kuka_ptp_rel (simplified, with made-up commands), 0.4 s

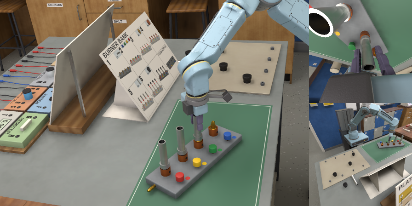R joints -1 45 47 93 -56 69 2, 529 277 112, 0 0 -100, 64 -77 0, 31. Torso joints 518. Base. Camera 261 1320 860, 31 -80 -52, -95 -30 -11

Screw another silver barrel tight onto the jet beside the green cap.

PTP_REL {A1 1.89, A2 0.62, A3 2.81, A4 1.03, A5 -2.67, A6 0.85, A7 -15.32}
SET_torso({t1 -0.9})
